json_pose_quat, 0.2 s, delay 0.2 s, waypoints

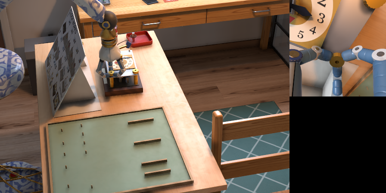R 576 -25 85, 0 0 -100, -9 -100 0, 18, tips 0 -18 131, 15 7 131, -14 7 132. Base. Camera 420 -1661 1183, 14 79 -59, 98 -19 -2
{"arm": {"position": [0.576, -0.025, 0.085], "rotation": [0.002, -0.999, 0.046, 0.000], "gripper": 0.018, "thumb": [0.000, -0.018, 0.131], "index": [0.015, 0.007, 0.131], "middle": [-0.014, 0.007, 0.132]}, "base": [0.000, 0.000, 0.000]}

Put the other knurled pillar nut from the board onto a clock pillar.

{"arm": {"position": [0.576, -0.023, 0.083], "rotation": [0.002, -0.860, 0.510, 0.000], "gripper": 0.003, "thumb": [0.000, -0.011, 0.127], "index": [0.007, 0.002, 0.126], "middle": [-0.007, -0.001, 0.127]}}
